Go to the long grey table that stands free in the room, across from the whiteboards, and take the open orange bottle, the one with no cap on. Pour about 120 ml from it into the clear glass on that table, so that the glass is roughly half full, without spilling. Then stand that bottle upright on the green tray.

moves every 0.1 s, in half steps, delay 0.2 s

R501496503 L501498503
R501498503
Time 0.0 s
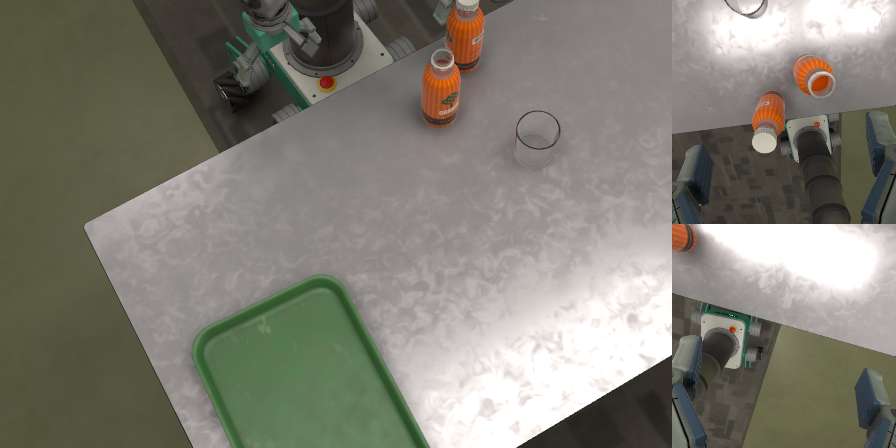C566 R454845474500600501417501445116e401737514 L534848503500600500417500445116e541750575

R503502504
R507508503498500499500
R512512503497498496500
R516518503495496496500
R520526500495496496497
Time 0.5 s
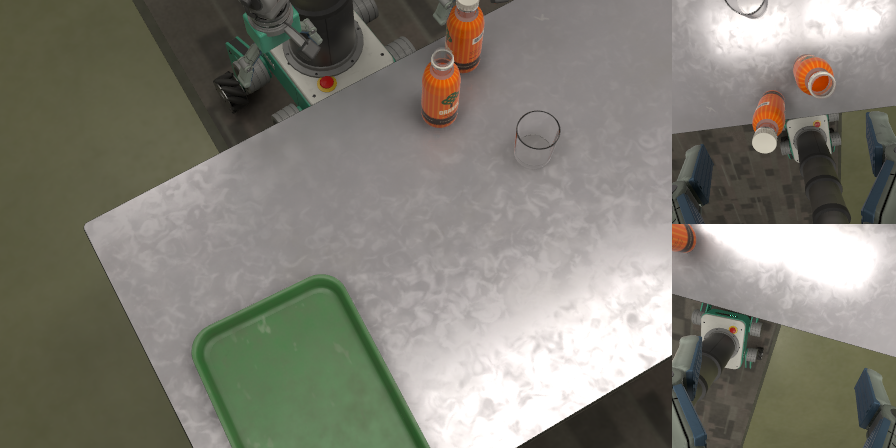C566 R455847474501600500417501445116e402737513 L534848503500600500417500445116e541750575

R525532503494496493500
R531534506492494489500
R533536509490494489500
R536540513489492486500 L500496504
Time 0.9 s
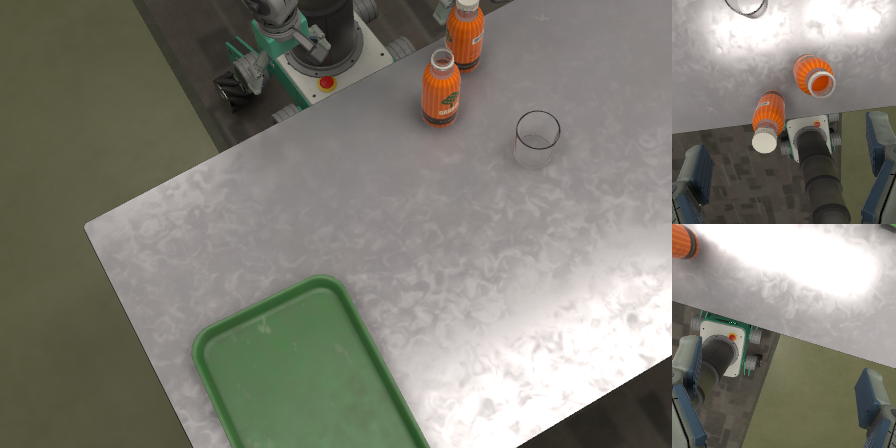C566 R460853474505600497418503442114e408739511 L534848502500600500417500445116e541750575

R542544515487492485500
R545546517486490482500
R548546520486490482500
R548546525485488480497
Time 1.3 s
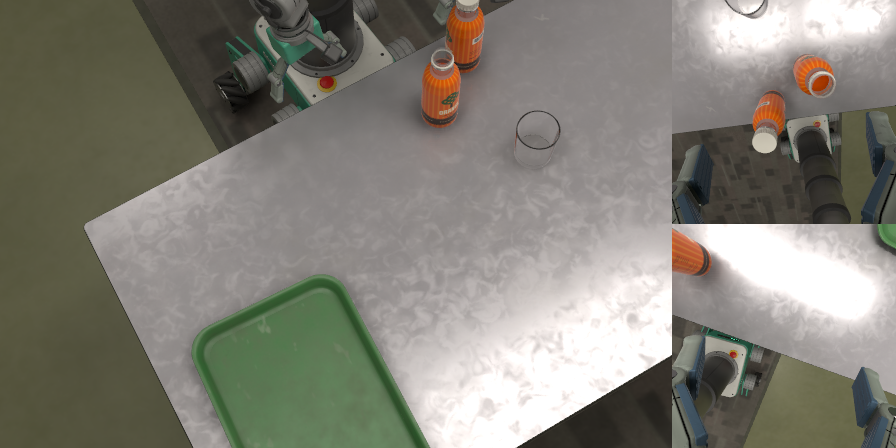C566 R467862476515598490422505437113e419741510 L534848503500600500417500445116e541750575

R552546527483488479500
R553548529482488478496
R556546531482486478500
R557544534481486475500
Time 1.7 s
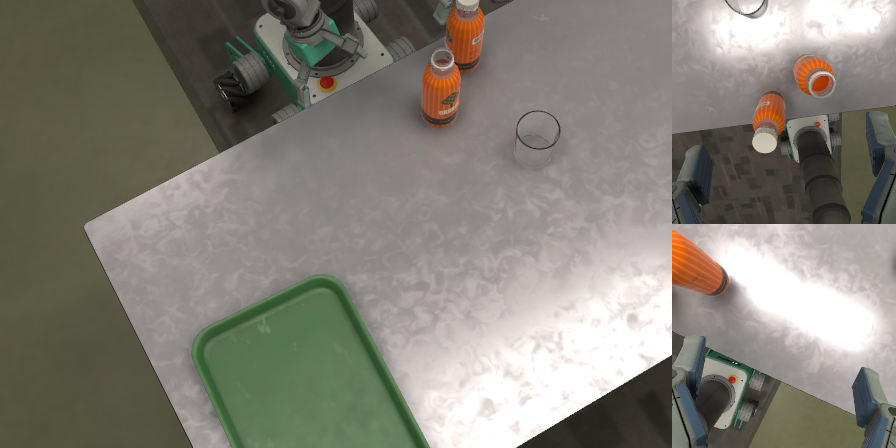C566 R478872480529594481428508431112e438745514 L534848503500600500417500445116e541750575

R544532525484488482500e573542514
R520516514492494489500e516522476
Re473504450
Re462500445
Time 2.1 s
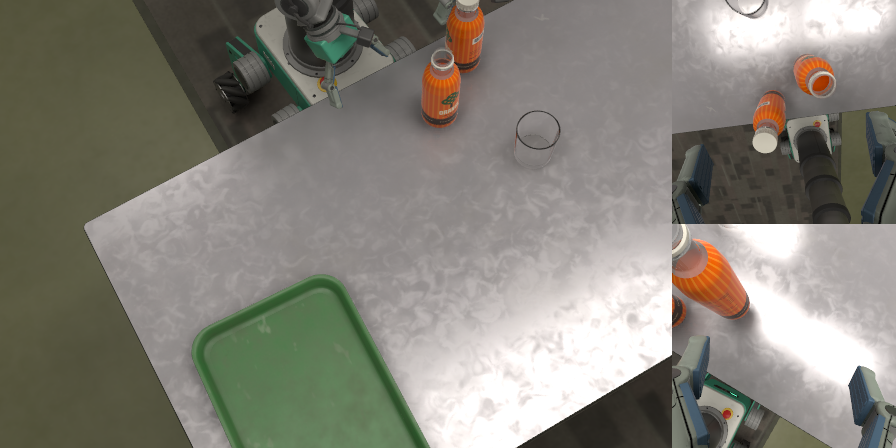C566 R488881486543587474436509424109e452752518 L535848503500600500417500445116e541750575

Re463502447
Re464504450
Re464506450
R510504507497498496500e479518450
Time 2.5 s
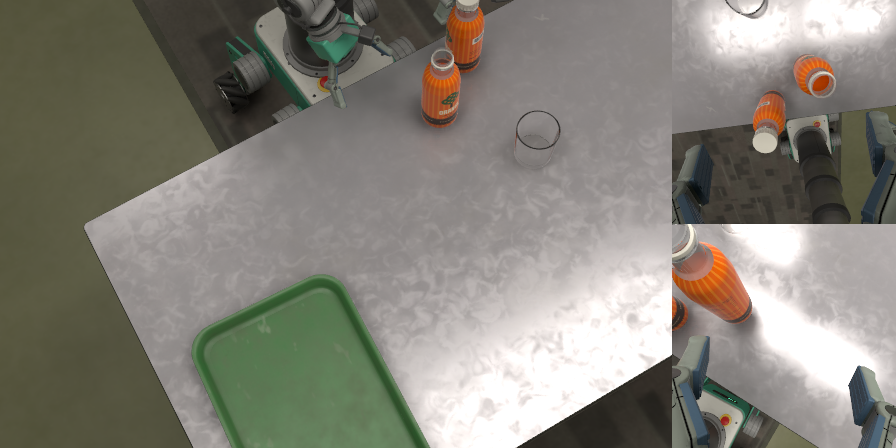C566 R487881486544586474436510424109e444752508 L534848503500600500417500445116e541750575

R529520518488492488500e513540453
R544534528483488481497e543562461
R549538532481486475497e557572467
R547534531481486475500e558574472
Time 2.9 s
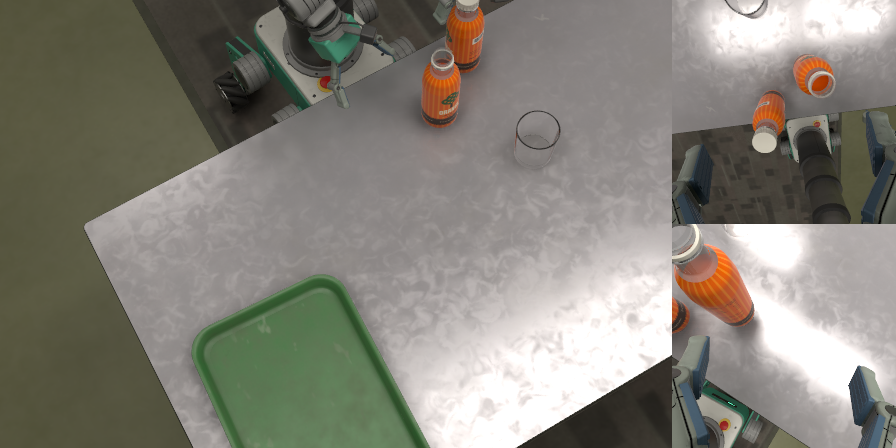C566 R492885489551581471440509420109e446759500 L534848503500600500417500445116e541750575

R543530531481484475500e555574477
R540524528481486475500
R533522524482486476500e541572479
R526516524483488479500e528570473
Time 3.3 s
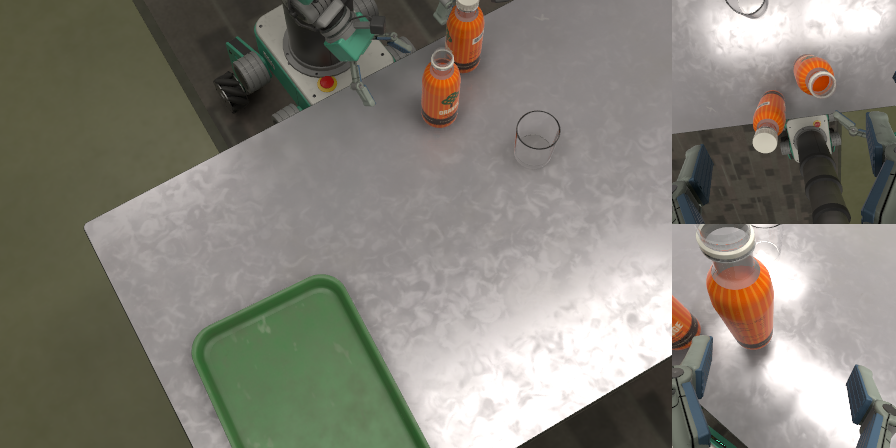C566 R500891494565569467449507414106e457774496 L534848503500600500417500445116e541750575

R521514521485488480500e518568471
R518512517486488482497e512562475
R515510511487490485500e510554483
R511506510489492486500e509546486
